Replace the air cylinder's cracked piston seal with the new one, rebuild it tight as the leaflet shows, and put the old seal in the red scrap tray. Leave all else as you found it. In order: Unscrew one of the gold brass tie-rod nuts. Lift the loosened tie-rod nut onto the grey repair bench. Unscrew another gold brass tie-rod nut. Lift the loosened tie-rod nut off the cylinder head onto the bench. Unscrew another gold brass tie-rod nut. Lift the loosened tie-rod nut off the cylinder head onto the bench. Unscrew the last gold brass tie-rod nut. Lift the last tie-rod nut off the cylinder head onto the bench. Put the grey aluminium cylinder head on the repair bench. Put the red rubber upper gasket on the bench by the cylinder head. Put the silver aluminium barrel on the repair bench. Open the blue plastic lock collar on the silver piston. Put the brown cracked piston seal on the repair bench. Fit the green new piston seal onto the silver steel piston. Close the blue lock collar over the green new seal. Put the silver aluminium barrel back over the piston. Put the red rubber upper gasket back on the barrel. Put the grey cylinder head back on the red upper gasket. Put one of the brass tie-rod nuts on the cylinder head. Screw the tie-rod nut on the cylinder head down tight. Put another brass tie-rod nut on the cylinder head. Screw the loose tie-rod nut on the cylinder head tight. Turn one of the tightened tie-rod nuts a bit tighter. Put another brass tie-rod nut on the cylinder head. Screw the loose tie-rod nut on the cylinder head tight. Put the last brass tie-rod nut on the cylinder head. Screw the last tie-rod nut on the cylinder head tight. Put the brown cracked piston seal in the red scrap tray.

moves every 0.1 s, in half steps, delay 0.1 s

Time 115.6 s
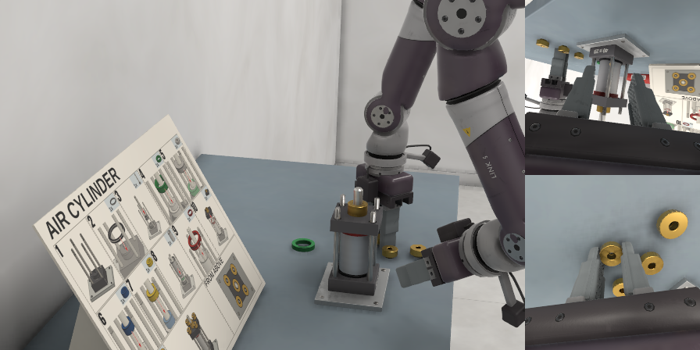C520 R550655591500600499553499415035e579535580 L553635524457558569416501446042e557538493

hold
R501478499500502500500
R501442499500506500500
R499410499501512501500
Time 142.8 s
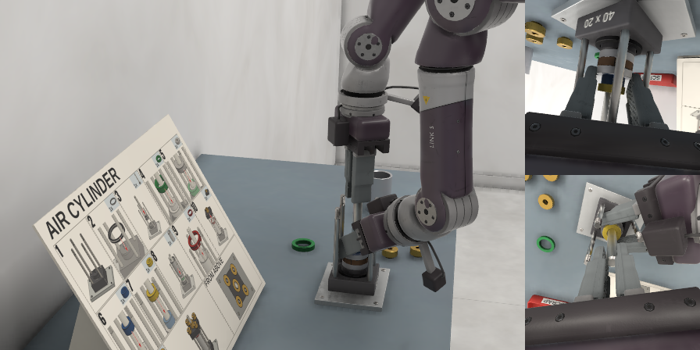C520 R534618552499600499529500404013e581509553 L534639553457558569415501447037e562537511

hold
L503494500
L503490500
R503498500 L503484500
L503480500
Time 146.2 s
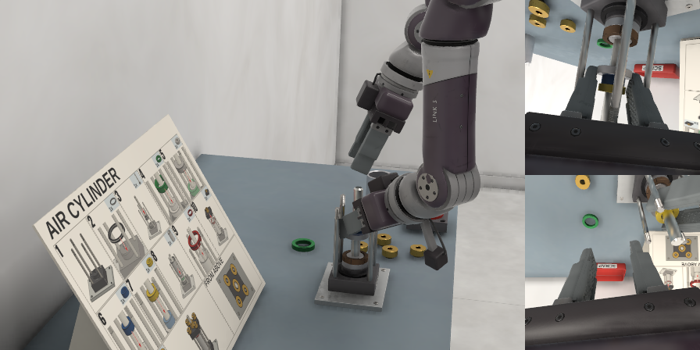C520 R536612574457590507494505400042e592498563 L534629553457558569415501447037e563529510

R511506580503532547500 L500436500
R513506573505532550500 L500436500
R518512552504518545500 L500438503
R523518525503494535500 L500438500
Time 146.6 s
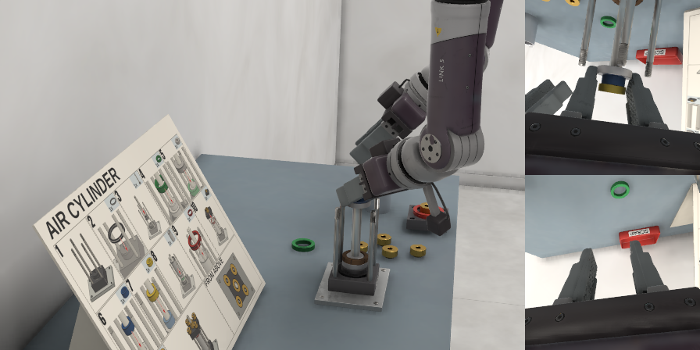C520 R538613588435573519473501404042e594504571 L534618553457558569415500447037e565516508

R527528494502470523500 L500452500
R532536464501454513500 L503476500
R536542445498446507500 L507492490
R538544432498442504500 L518498472
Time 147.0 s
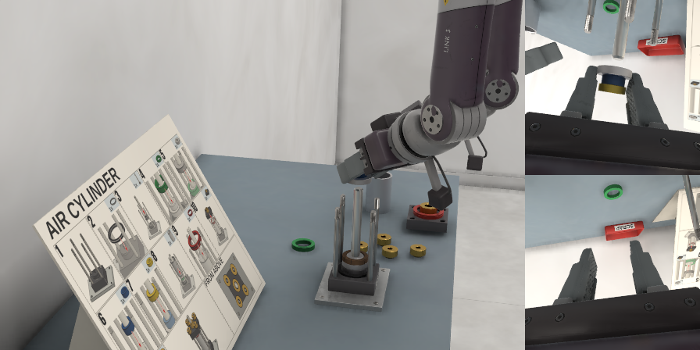C520 R543619588421560508489499401042e596515581 L534609554457558569415501447037e568508506

R541544427500442506500 L527498459
R541542427500442506500 L530498453
R532544426501444504500 L530498453
R515550428500450503500 L530498453
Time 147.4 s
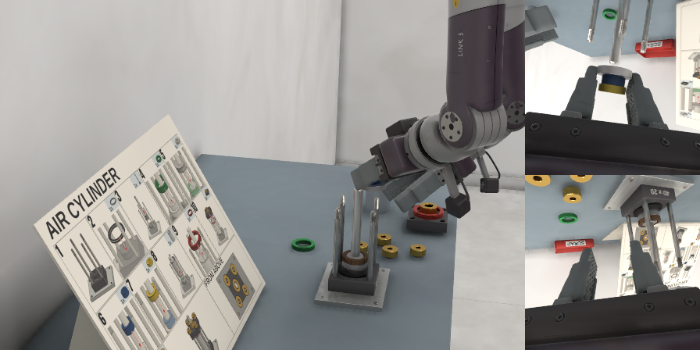C520 R551629572423557472534499406042e597526588 L539609545457558569415501447037e568507503

R491550435500464503500e461556490 L530498453
R465548445500482500500e450550473 L529500454
R462536459e460536466 L530500453
R478516479e484518480 L529498454
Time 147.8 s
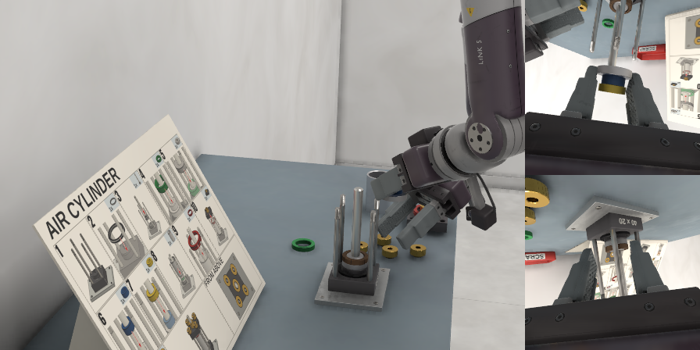C520 R549638561430556456553500415042e590537586 L544609537457558569415501447037e567506498

Re496504493 L524496464
L513498482
hold
hold
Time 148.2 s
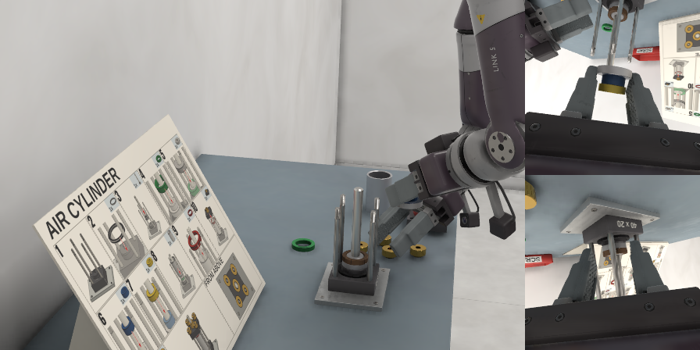C520 R546640559430557456553500415042e588539584 L549608530457558569415501447037e566507493

hold
hold
hold
L503498497
L503500497
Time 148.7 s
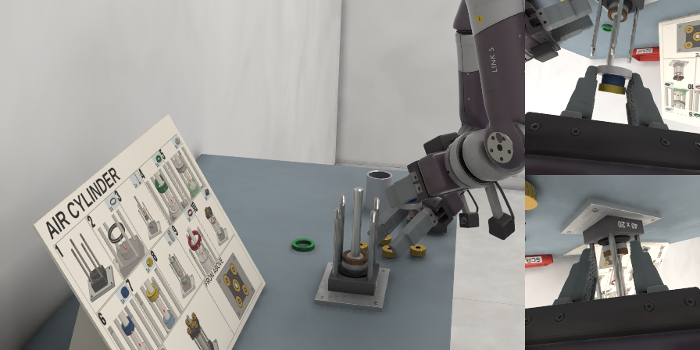C520 R546641559430557456553500415042e588539584 L548608530457558569415501447037e566507493

hold
hold
L501498499
R500498497
R489498491501500501500
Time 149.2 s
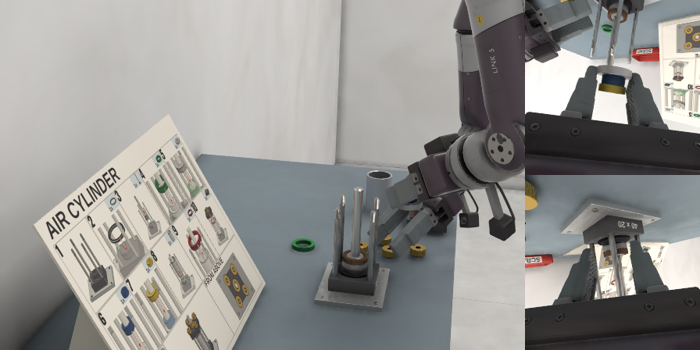C520 R546641559430557456553500415042e588539584 L548609530457558569415501447037e566507493

R479496484
R471496478
R466496475
R463498475
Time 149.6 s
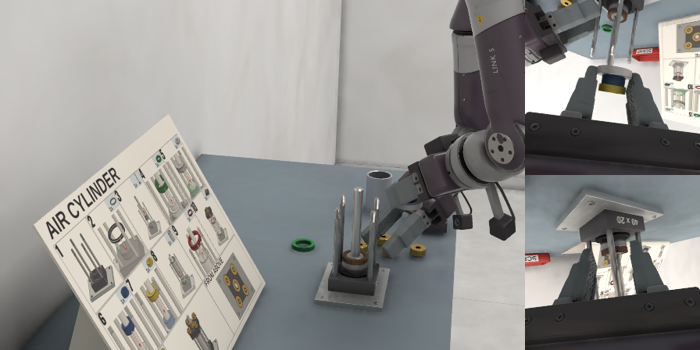C520 R543640557430557457553501415042e586539580 L548609530457558569415501447037e566507493

R464498476
R474498481
R481496485
R490498493
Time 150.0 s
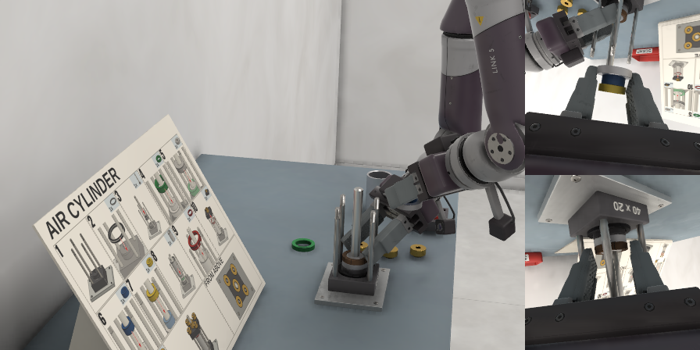C520 R534640551430557457553500415042e583539574 L548609530457558569415501447037e566507493

R497498497
hold
R500498500500500500460
R501498499500498500460
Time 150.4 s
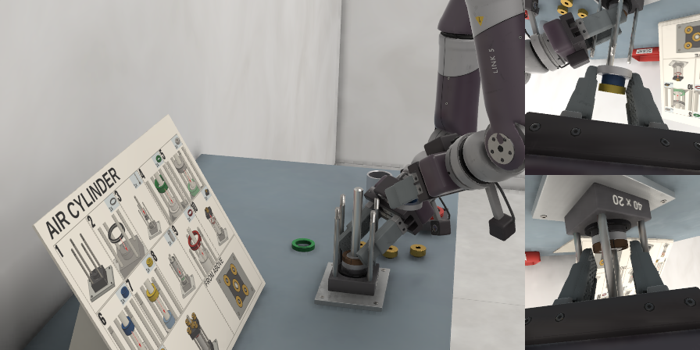C520 R533640550430557457553501415042e583539573 L548609530457558569415501447037e566507493

R501498499500498500460
R503498500500500500490
R503496500500500500490
R503488500500500500490
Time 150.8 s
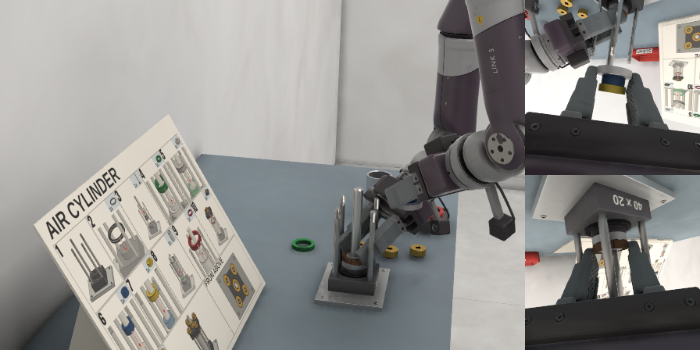C520 R533640550430557456554500416038e583539573 L548609530457558569415501447037e566507493

R503478500
R503468500
R501456499
R501436499
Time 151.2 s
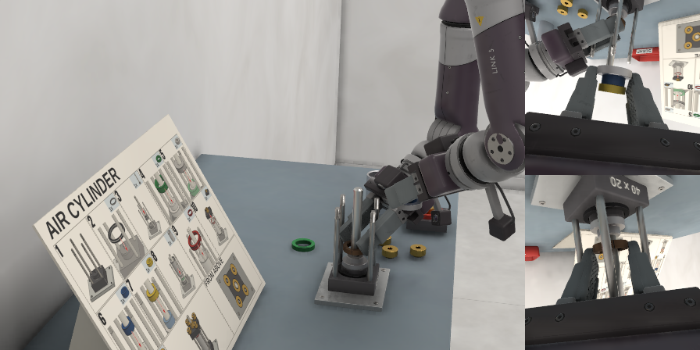C520 R533635550430557456553500415038e583535573 L548609530457558569415501447037e566507493

R501416499
R501406499
R501406499
R501416499
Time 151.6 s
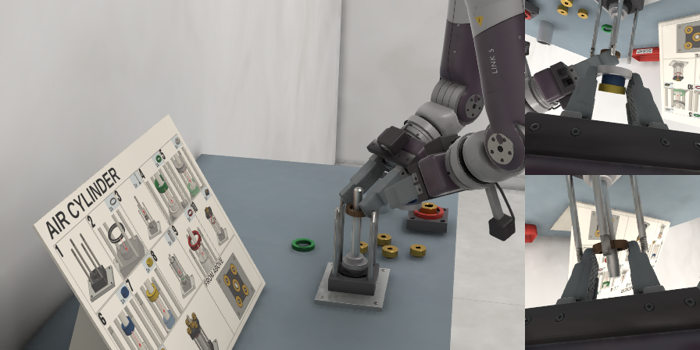C520 R533618550430557457553501415038e586520572 L548609530457558569415501447037e566507493

R507432499
R535454503499498501500
R569478510
R593506515499496501500
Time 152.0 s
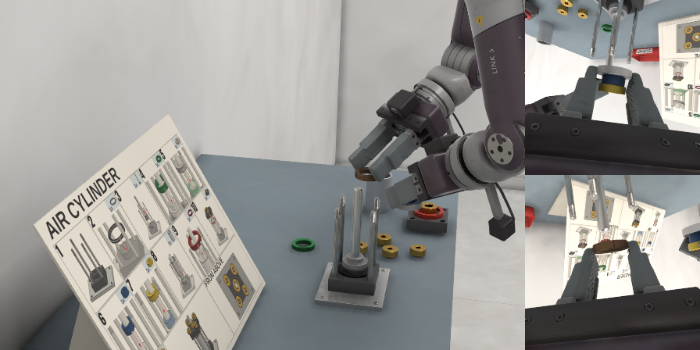C520 R538606551430557456554501416038e592507572 L548609530457558569415501447037e566507493

R598530521500494500500
R587558523
R567580525
R543596526
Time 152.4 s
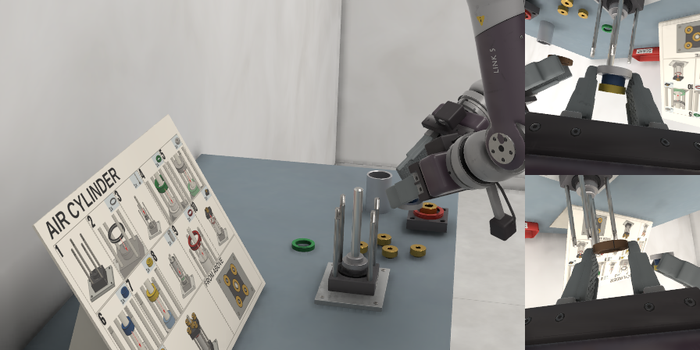C520 R555612555431557454556501417038e596511580 L549608530457558569415501447037e566507493

R526604525500502500500
R516606523501504499500
R513604520501506499500
R511596515
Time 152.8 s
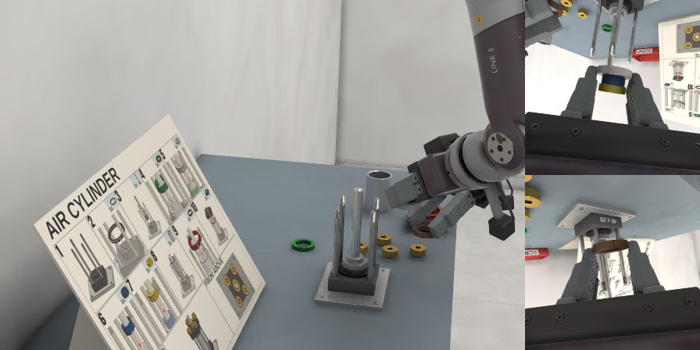C520 R561636560431556454555500417038e596532590 L548609530457558569415501447037e566507493

R510580510503504500500
R505556506
R504532502
R501512499
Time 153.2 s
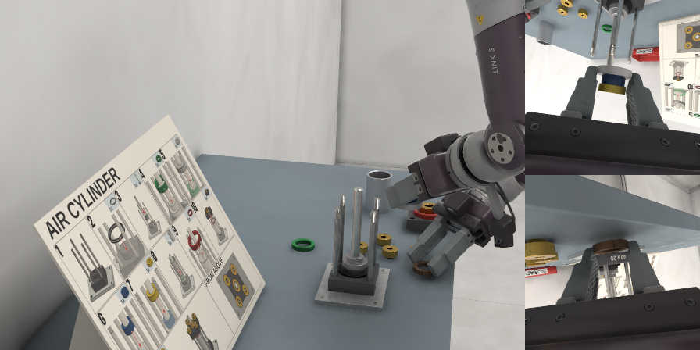C520 R562651562430556456554501416038e597550593 L548609530457558569415501447037e566507493

R501504499
hold
hold
R500498500500500500510
R500498500500500500507
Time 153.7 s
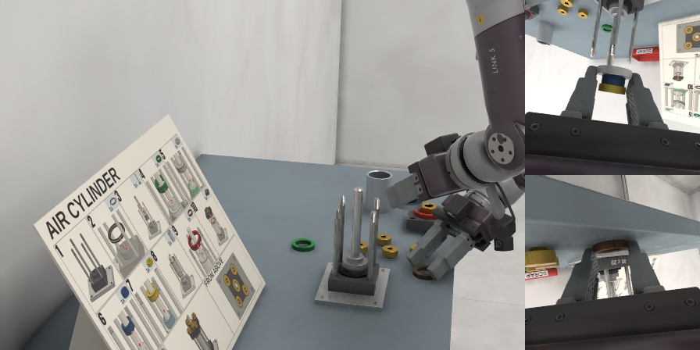C520 R562652562430556456553501416038e597551593 L549609530457558569415501447037e566507493

hold
hold
R503494497
R503484497
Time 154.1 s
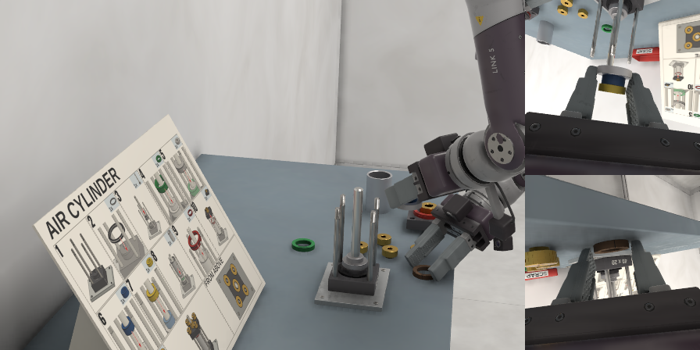C520 R562652562430557456553501416045e597551593 L548609530457558569415501447037e566507493

R494470505500502500500
R484458518500504500500
R465448533500508500500
R445442546500510500500
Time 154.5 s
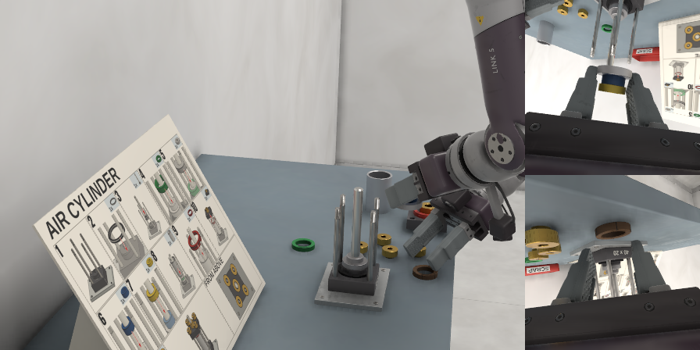C520 R561647564429557457552501415045e596546593 L548609530457558569415501447037e566507493

R426442552500510500500
R417446552500508500500
R409456549
R404470543
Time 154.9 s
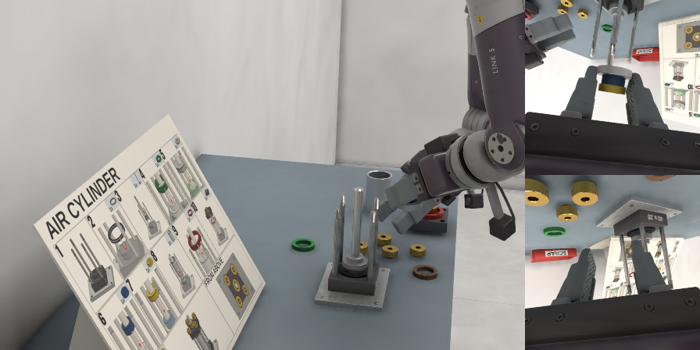C520 R547636575427557462546501411045e594534593 L548609530457558569415501447037e566507493

R404492540499496501500
R408518539501492501500
R421542538501490501500
R439556535501490501500
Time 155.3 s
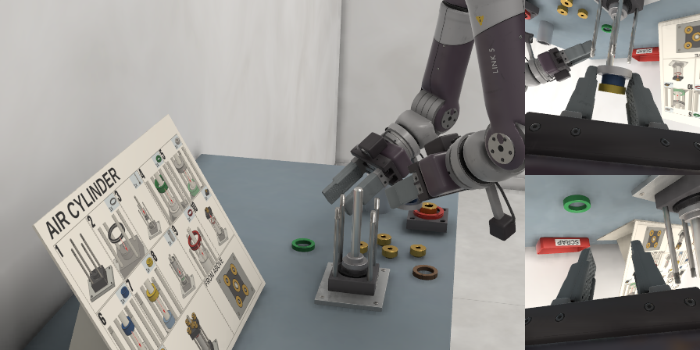C520 R527634584428557460549500413045e589536594 L548609530457558569415501447037e566507493

R464548526500494500500
R487524512
R500504503501500501500
hold
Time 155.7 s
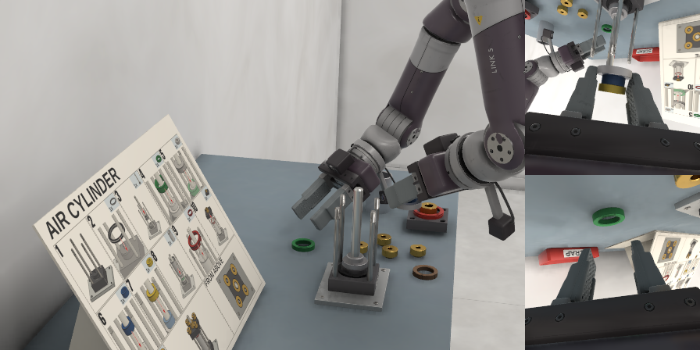C520 R517643589430557456553500415045e587550596 L548609530457558569415501447037e566507493

R503500497
R496512493
R485532484
R484542482
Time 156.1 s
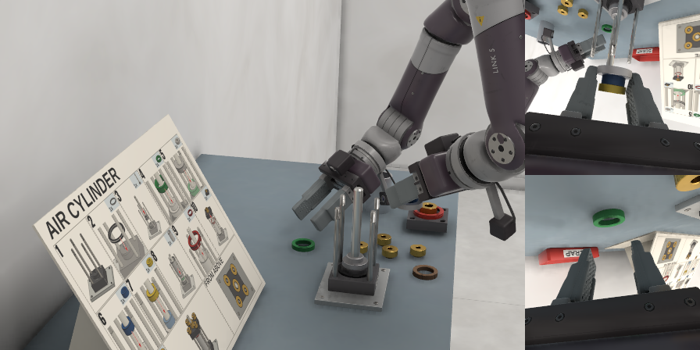C520 R517644589430556456554501416045e587551596 L549609530457558569415501447037e566507493

R492538488
R502526496501502499500
hold
R503502500
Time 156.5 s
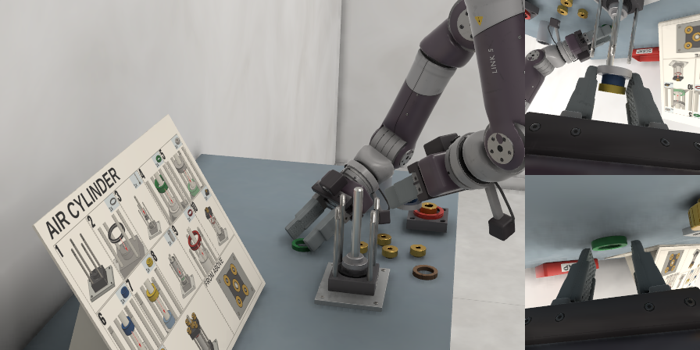C520 R515651587430557456554500416045e586560593 L548609530457558569415501447037e566507493

hold
hold
hold
R501498499500500500460
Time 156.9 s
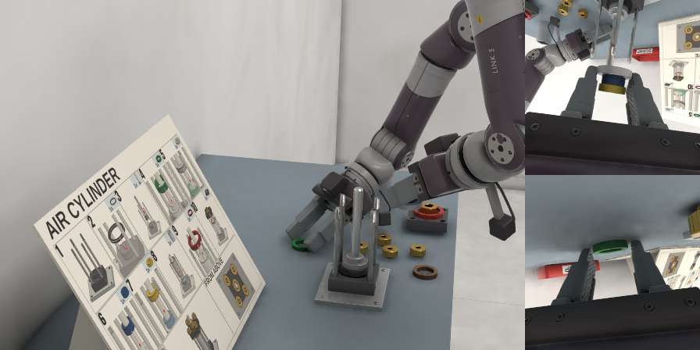C520 R515652587430557457553500415045e586560593 L548609530457558569415501447037e566507493

R503498497500500500460
R503498497500500500462
R501498499
R503480497
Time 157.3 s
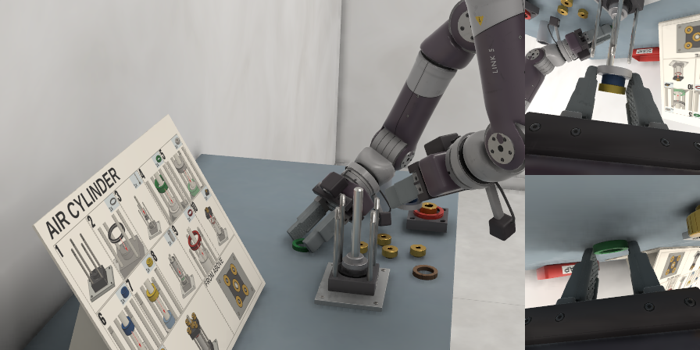C520 R515652587430557457553500415038e586560593 L548609530457558569415501447037e566507493

R509448495
R517420489500504500500
R526404484500506500500
R533400477500506500500
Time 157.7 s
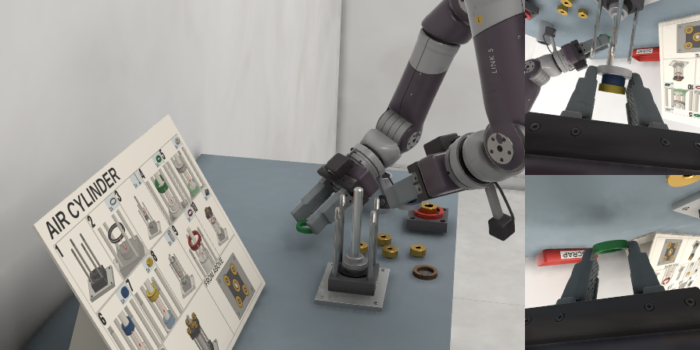C520 R516644586429557458551501414038e586549593 L548609530457558569415501447037e566507493

R536400474499506501500
R537406469499506501500
R537408460499506501500
R536418445499504499500
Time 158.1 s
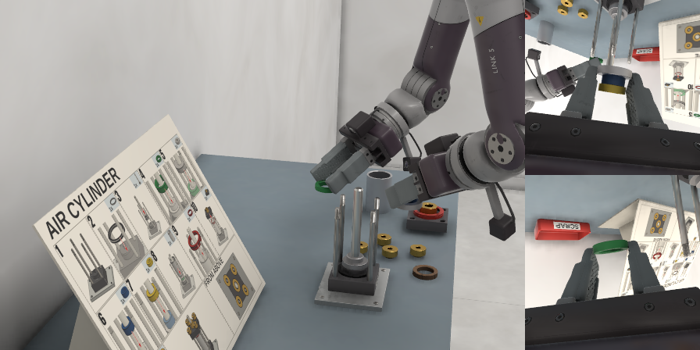C520 R524621580426557463545501411038e589527590 L548609530457558569415501447037e566507493

R532430426499498499500
R529448410500492500500
R525462400500488500500
R521480405497488500500
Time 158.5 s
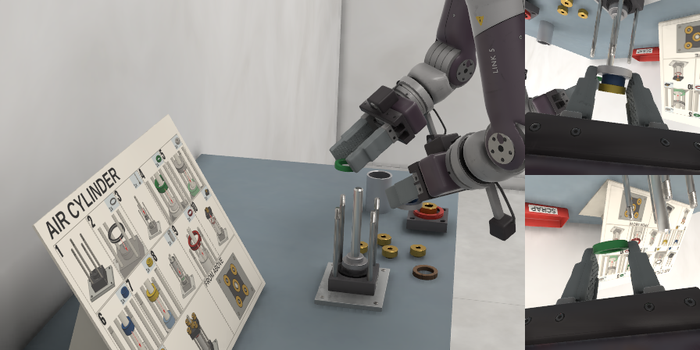C520 R530608565427557463546501411038e592511580 L548609530457558569415501447037e566507493

R519502417497488500500
R514512441500490500500
R508508471500494500500
hold
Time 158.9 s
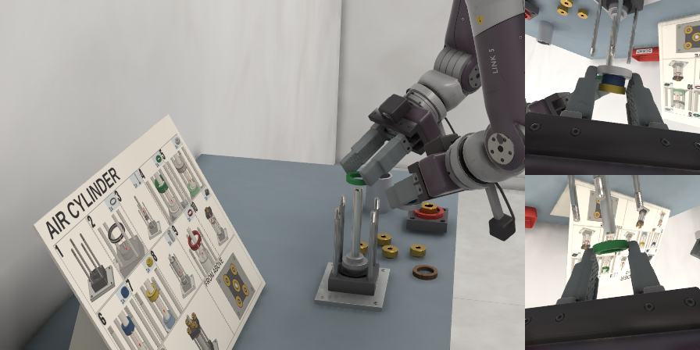C520 R533608551430557458552501415038e591509571 L548609530457558569415501447037e566507493

hold
R504526504
R505554506
R504570504
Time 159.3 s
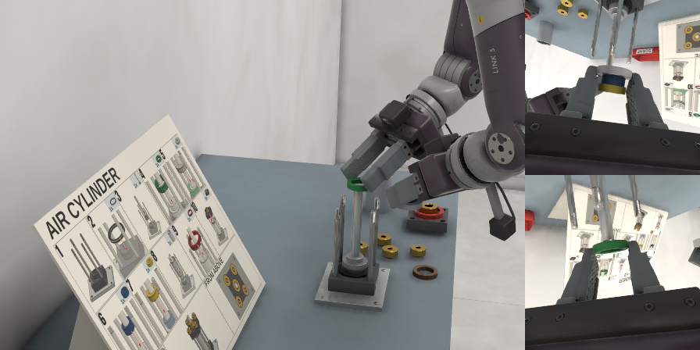C520 R533612550430557456553500415038e590511571 L549609530457558569415501447037e566507493

R503572503
R504576502
R504572499
R504566499
